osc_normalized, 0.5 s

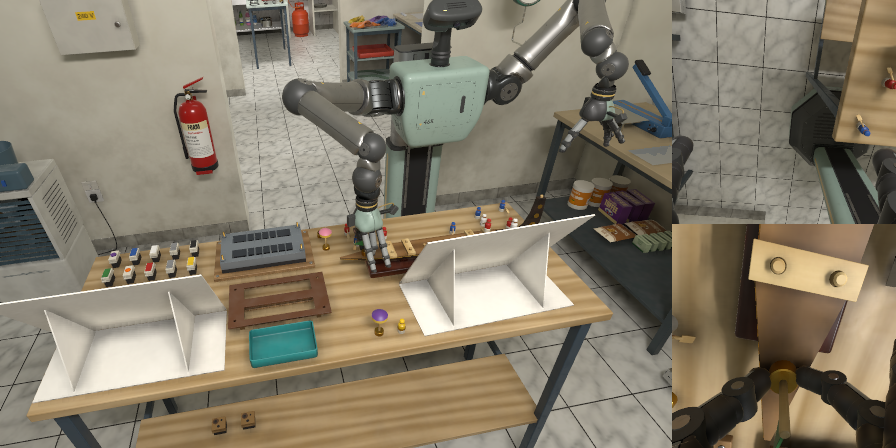R 520 -382 76, 2 -1 -100, 97 25 2, 15, tips 0 -18 144, 23 85 143, 0 15 146, -23 84 143. L 418 342 266, 0 0 -100, 0 -100 0, 126, tips 0 76 145, 23 -102 129, 0 -74 147, -23 -102 129. Base. Camera 1442 -634 850, -80 15 -58, 20 98 -3

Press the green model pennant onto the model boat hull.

[-0.004, 0.003, 0.019, 0.000, 0.000, 0.000, 0.97, 0.000, -0.039, 0.018, 0.000, 0.006, -0.004, 0.000, 0.061, 0.030, 0.000, 0.007, -0.002, 0.000, 0.000, 0.000, 0.000, 0.000, 0.000, -1.00, 0.000, 0.000, 0.000, 0.000, 0.000, 0.000, 0.000, 0.000, 0.000, 0.000, 0.000, 0.000, 0.000, 0.000, 0.000]
